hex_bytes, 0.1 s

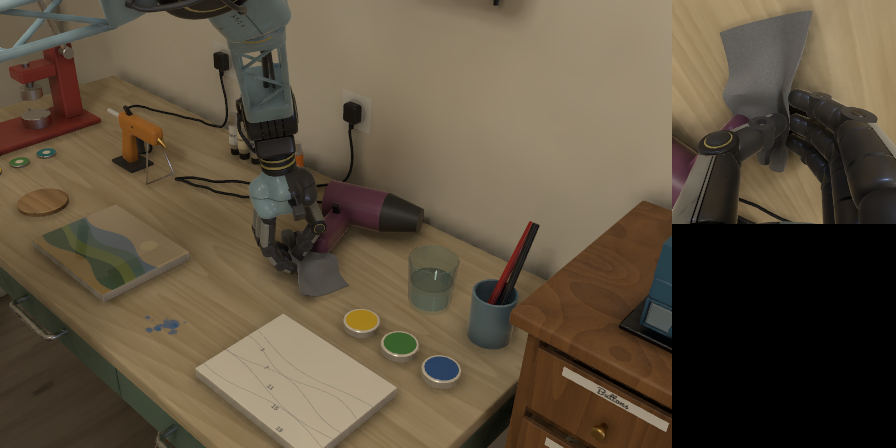R -63 754 1097, 12 99 4, -94 13 -31, 0, tips 0 -9 173, 30 13 179, 0 14 177, -30 13 178. Camera 1534, 1 53 85, 100 -2 0

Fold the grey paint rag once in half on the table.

80A7D77AA800800800FFF8007DD818800800800800800800800800800
